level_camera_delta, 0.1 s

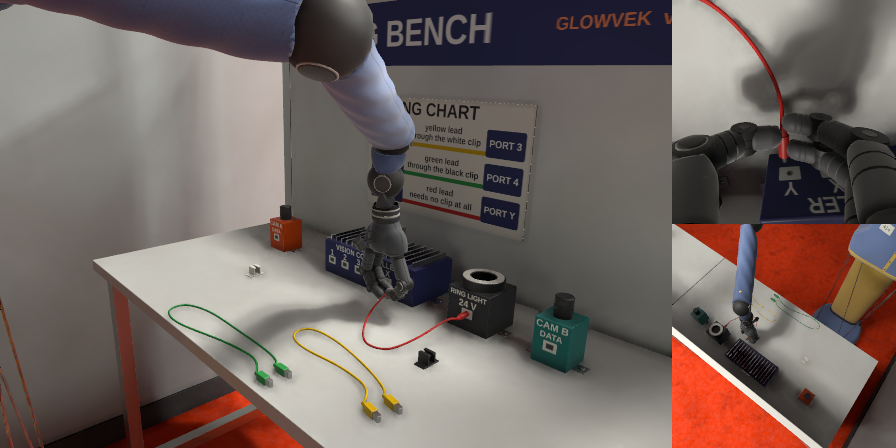R 116 480 1095, 4 100 4, -54 -1 84, 2, tips 0 -14 158, 15 7 161, -15 14 160. Base. Camera 518, 0 28 96, 100 -1 0

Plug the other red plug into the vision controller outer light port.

R500500500500500500498t500511494i500488493m500489494 B500500500
